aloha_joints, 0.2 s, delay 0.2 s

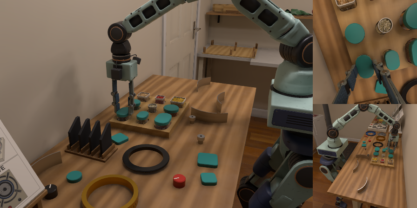R joints -31 50 -20 75 18 58 97, 601 192 67, 0 -1 -100, -100 -1 0, 44. Torso joints 406. Base. Camera 149 1008 496, 33 -85 -41, -93 -37 0
[-0.535, 0.873, -0.346, 1.314, 0.306, 1.005, 1.696, 0.32, 0.406, 0.000, 0.000, 0.000]

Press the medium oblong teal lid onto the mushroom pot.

[-0.535, 0.875, -0.346, 1.314, 0.307, 1.003, 1.697, 0.45, 0.405, 0.000, 0.000, 0.000]
